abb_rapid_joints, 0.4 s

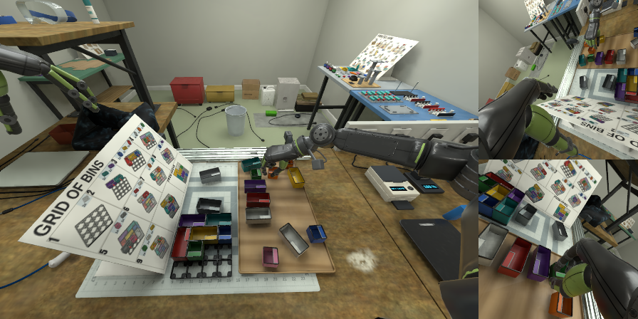R joints 94 50 -106 96 126 -41 -51, 492 -129 91, 3 16 -99, 24 96 16, 4, tips 15 33 124, 16 60 126, 6 44 74, -10 40 66, -21 39 60. L joints 96 67 -43 96 108 -105 -7, 397 336 388, 0 0 -100, -69 72 0, 96, tips 15 12 123, 21 -106 124, 4 -106 125, -13 -107 122, -28 -104 102. Torso joints 467. Base. Camera 105 -2 539, 72 -3 -69, -4 -100 0
T_ROB_R: MoveAbsJ [93.6,50.4,-105.6,95.6,126.4,-41.0,-50.6], vmax, fine, tool0;
T_ROB_R: g_MoveTo 3.8;
T_ROB_R: Set_thumb [14.5,33.2,124.5];
T_ROB_R: Set_index [15.8,60.1,125.6];
T_ROB_R: Set_middle [6.4,43.8,74.1];
T_ROB_R: Set_ring [-9.8,40.1,66.0];
T_ROB_R: Set_little [-21.1,39.1,59.6];
T_ROB_L: MoveAbsJ [95.7,67.3,-43.1,95.6,107.9,-104.8,-7.5], vmax, fine, tool0;
T_ROB_L: g_MoveTo 96.0;
T_ROB_L: Set_thumb [15.1,12.0,123.1];
T_ROB_L: Set_index [21.1,-105.7,124.2];
T_ROB_L: Set_middle [4.0,-106.2,125.3];
T_ROB_L: Set_ring [-12.5,-106.9,121.5];
T_ROB_L: Set_little [-28.1,-104.4,102.2];
Set_torso [466.6];
Set_base [0.0,0.0,0.0];

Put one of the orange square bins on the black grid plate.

T_ROB_R: MoveAbsJ [87.5,48.1,-100.3,78.1,132.5,-49.3,-64.3], vmax, fine, tool0;
T_ROB_R: g_MoveTo 4.1;
T_ROB_R: Set_thumb [14.4,32.3,124.6];
T_ROB_R: Set_index [15.8,60.0,125.6];
T_ROB_R: Set_middle [6.3,43.8,74.2];
T_ROB_R: Set_ring [-9.9,40.1,65.6];
T_ROB_R: Set_little [-21.6,39.2,59.0];
T_ROB_L: MoveAbsJ [94.9,67.9,-43.0,96.3,108.0,-104.2,-7.6], vmax, fine, tool0;
Set_torso [471.0];
